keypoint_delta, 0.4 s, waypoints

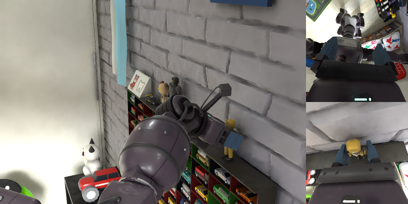R 184 362 789, 80 50 33, 38 0 -92, 47. L -514 163 895, 0 100 0, 92 0 -38, 94. Camera 732, 0 32 95, 100 1 0

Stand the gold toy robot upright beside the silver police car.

R499502500502499496499499505 L500500500
